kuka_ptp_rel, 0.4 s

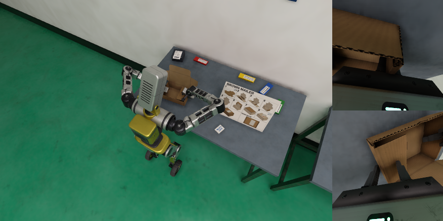R joints 99 33 -117 107 -94 41 -108, 447 -40 80, 19 40 -90, -10 92 39, 46. L joints 87 45 -115 118 -131 67 -87, 432 175 23, 40 4 -92, -11 99 0, 9. Torso joints 446. Base. Camera -351 -491 1459, 37 33 -87, 54 -84 -9

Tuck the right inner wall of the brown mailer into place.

R: PTP_REL {A1 1.69, A2 -14.17, A3 -5.79, A4 -1.94, A5 -14.45, A6 11.45, A7 17.62}
R: GRIP(46.1)
L: PTP_REL {A1 0.06, A2 -0.05, A3 0.03, A4 0.06, A5 0.06, A6 0.11, A7 0.04}
L: GRIP(7.9)
